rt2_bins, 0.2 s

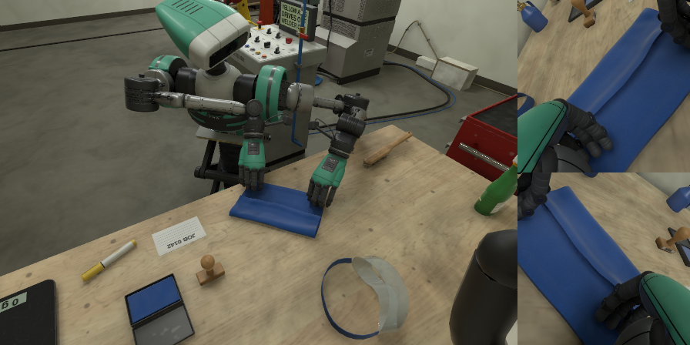R 379 232 16, 1 0 -100, 97 25 1, 28, tips 15 26 124, 21 69 125, 4 70 125, -12 69 122, -27 71 109. L 392 418 16, 1 0 -100, -93 37 -1, 28, tips 15 -25 124, 21 -68 125, 4 -69 125, -12 -68 121, -28 -70 109. Camera 991 409 624, -72 -20 -67, -27 96 -1

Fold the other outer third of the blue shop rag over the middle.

0 131 128 128 128 128 128 198 128 130 128 128 126 128 128 126 128 128 125 128 128 125 128 131 126 128 128 128 128 198 128 125 129 128 131 128 128 130 128 128 130 128 128 130 128
